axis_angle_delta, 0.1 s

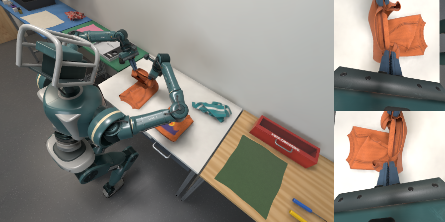R 476 -63 963, 3 45 -89, 91 36 21, 3. L 466 68 963, 2 -45 -89, -96 24 -14, 4. Base. Camera -128 -610 1690, 51 33 -80, 63 -77 9

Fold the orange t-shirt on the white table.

right position: -1.9 -0.2 -1.0; rotation: -0.02 -0.10 0.99 7.0; gripper: 0.3
left position: -1.9 -0.3 -0.9; rotation: 0.02 -0.16 -0.99 7.1; gripper: 0.0
base: 0.0 0.0 0.0
